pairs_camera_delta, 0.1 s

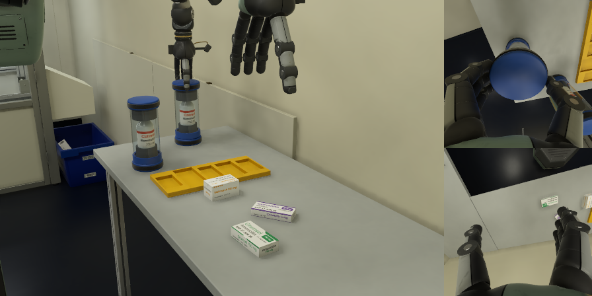R 68 -115 734, 1 94 34, -34 -31 89, 126, tips 0 -75 145, 23 74 147, 0 74 147, -23 74 147. L -129 -231 1690, 1 94 33, 16 32 -93, 93, tips 0 57 145, 23 -50 147, 0 -54 146, -23 -48 147. Base. Camera 574, -1 -94 -34

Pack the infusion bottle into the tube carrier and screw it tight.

R: position x=+0 y=+0 z=+0 | L: position x=+0 y=+0 z=+1 rotation rx=+0.0 ry=+0.0 rz=+0.0 grip=-15 thumb thumb_x=+0 thumb_y=-17 thumb_z=+1 index index_x=+0 index_y=+9 index_z=+0 middle middle_x=+0 middle_y=+10 middle_z=+1 ring ring_x=+0 ring_y=+8 ring_z=+0 | base forward=+0 left=+0 turn_left=+0.0
